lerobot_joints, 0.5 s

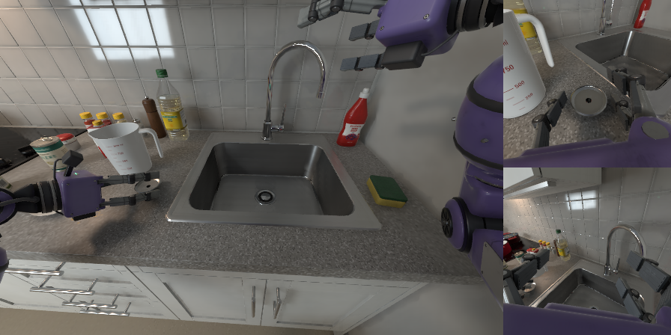R joints 87 52 11 128 -118 88 42, 606 -110 534, 80 57 -19, 51 -81 -30, 128. L joints 20 49 38 123 -95 63 -11, 560 328 208, 75 -53 -41, -49 -85 19, 83. Torso joints 330. Head 3 37. Camera 217 4 528, 80 4 -60, 5 -100 0
{"right_j1.pos": 86.7, "right_j2.pos": 51.9, "right_j3.pos": 11.3, "right_j4.pos": 128.0, "right_j5.pos": -118.1, "right_j6.pos": 88.2, "right_j7.pos": 41.8, "right_grip.pos": 100, "left_j1.pos": 20.0, "left_j2.pos": 49.4, "left_j3.pos": 37.6, "left_j4.pos": 123.2, "left_j5.pos": -94.6, "left_j6.pos": 63.3, "left_j7.pos": -11.4, "left_grip.pos": 65, "t1.pos": 329.9, "pan.pos": 2.9, "tilt.pos": 37.0}

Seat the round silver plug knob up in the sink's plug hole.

{"right_j1.pos": 86.7, "right_j2.pos": 51.9, "right_j3.pos": 11.3, "right_j4.pos": 128.0, "right_j5.pos": -118.1, "right_j6.pos": 88.2, "right_j7.pos": 41.8, "right_grip.pos": 100, "left_j1.pos": 20.2, "left_j2.pos": 50.0, "left_j3.pos": 37.8, "left_j4.pos": 123.5, "left_j5.pos": -94.8, "left_j6.pos": 63.5, "left_j7.pos": -10.8, "left_grip.pos": 47, "t1.pos": 329.9, "pan.pos": 3.0, "tilt.pos": 37.0}
